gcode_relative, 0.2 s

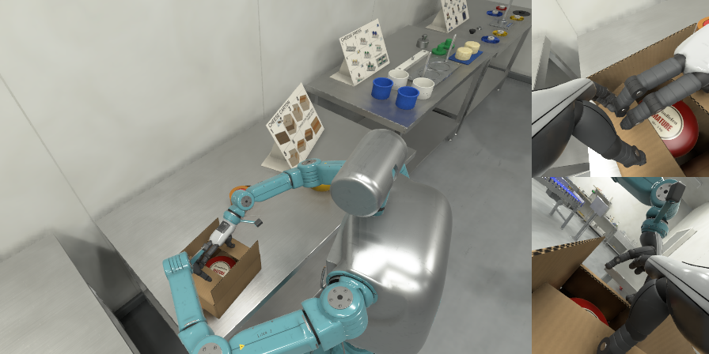R 522 121 931, 8 41 -91, 17 89 41, 96, tips 15 -36 106, 21 130 107, 4 130 108. L 544 197 931, -32 -29 -90, -94 17 29, 82, tips 15 0 125, 20 -97 125, 4 -96 125. Base. Camera 45 601 1946, 35 -63 -70, -89 -45 -4

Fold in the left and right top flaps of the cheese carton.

T1 G91 G1 X0.3 Y1.0 Z-18.5 A-4.0 B0.9 C-0.1 S96.0
T2 G91 G1 X0.0 Y-1.2 Z-14.5 A0.0 B0.0 C0.0 S85.3
